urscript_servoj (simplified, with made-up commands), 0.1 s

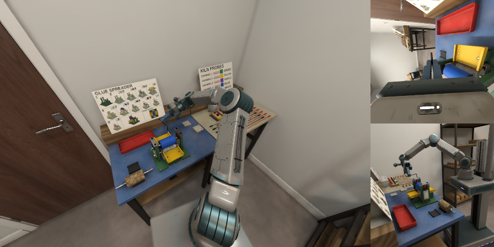R joints 41 51 45 84 28 71 -30, 614 53 1044, -7 87 -48, 17 -46 -87, 4. Torso joints 525. Base. Camera 3 121 1544, 71 -25 -66, -33 -94 0
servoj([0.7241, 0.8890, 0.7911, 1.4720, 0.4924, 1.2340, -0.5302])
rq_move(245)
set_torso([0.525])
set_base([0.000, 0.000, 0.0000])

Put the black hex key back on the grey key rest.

servoj([0.6043, 1.0178, 0.7286, 1.0905, 0.2567, 1.6335, -0.5824])
rq_move(255)
set_base([0.000, 0.000, 0.0002])
